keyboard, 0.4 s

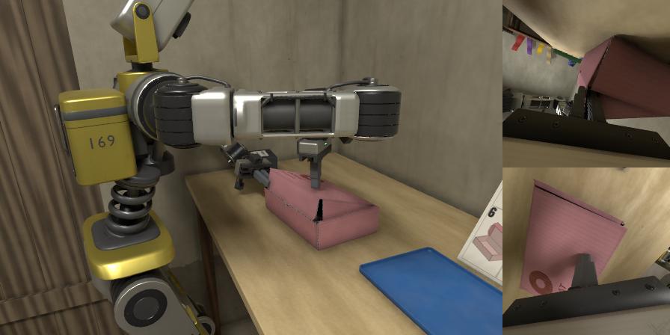R 149 337 849, 0 100 0, -49 0 -87, 0. L 35 384 990, 47 19 -86, 85 16 50, 8. Base. Camera 477, -2 32 95, 100 5 0

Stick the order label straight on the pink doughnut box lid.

L> a4 r1 w7
